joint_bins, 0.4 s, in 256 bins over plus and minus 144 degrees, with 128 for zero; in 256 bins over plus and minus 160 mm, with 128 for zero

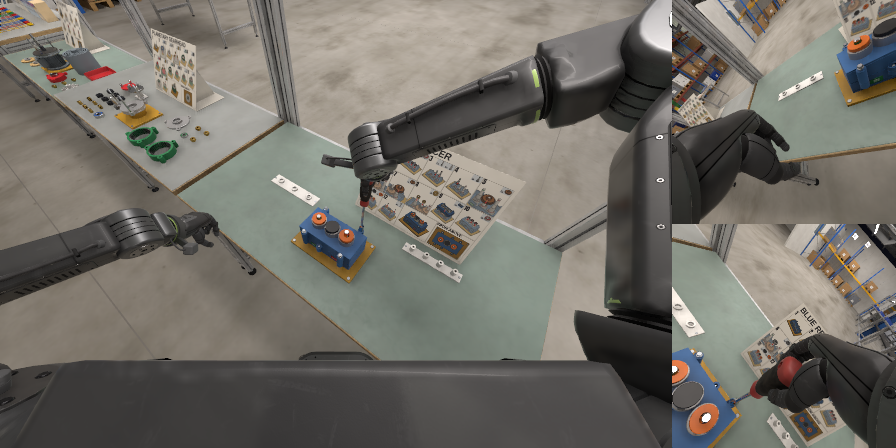R joints 118 21 -127 114 68 -70 119, 507 -76 1147, -1 1 -100, 94 -35 -1, 25, tips 12 21 104, 20 59 105, 5 57 105, -8 35 48, -18 35 43. L joints 35 87 -61 127 42 -42 50, 422 324 1042, 0 0 -100, -99 17 0, 10, tips 13 -24 105, 13 -56 106, 5 -37 62, -9 -34 55, -18 -33 50. Torso joints 892. Base. Head 0 56. Camera 125 2 1550, 56 0 -83, 0 -100 0

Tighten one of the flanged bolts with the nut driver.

129 127 127 128 129 129 129 31 129 128 129 128 128 128 128 128 128 128 128 128 128 128 128 128 128 128 128 128 128 128 30 128 128 128 128 128 128 128 128 128 128 128 128 128 128 128 128 128 128 128 128 128
